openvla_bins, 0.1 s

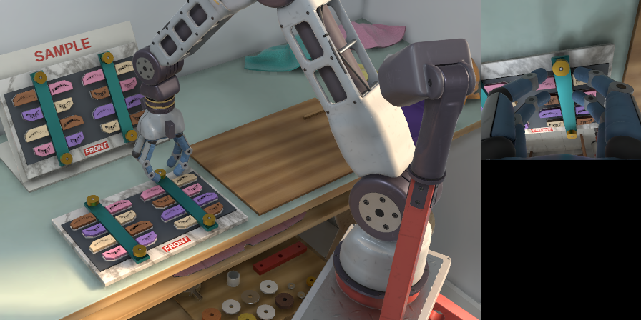R -165 18 1641, -2 84 54, 86 -26 43, 34, tips 18 -25 146, 18 25 146, -18 23 146, -18 -24 146. Base. Camera 1051, 5 -81 -59

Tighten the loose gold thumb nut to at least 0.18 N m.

130 120 124 129 127 127 94 128 126 128 128 130 128 128 131 128 128 125 128 128 128 128
